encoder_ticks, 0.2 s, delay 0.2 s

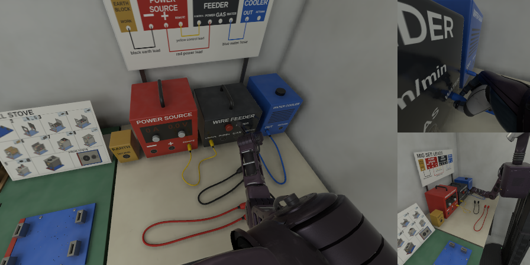R joints 9 14 27 80 -27 -55 95, 458 -499 55, 56 -14 -82, -21 -98 3, 5, tips 17 28 104, 14 54 106, 6 38 53, -9 36 47, -19 35 42. Torso joints 832. Base. Head -27 50. Camera 119 -38 699, 57 -29 -77, -45 -89 0
2148,2203,2353,2954,1745,1424,3134,5,17,28,104,14,54,106,6,38,53,-9,36,47,-19,35,42,832,0,0,2048,1741,2617

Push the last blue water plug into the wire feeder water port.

2099,2192,2367,3092,1779,1343,3083,21,14,16,105,12,63,105,6,36,59,-9,34,52,-18,33,48,832,0,0,2048,1742,2617
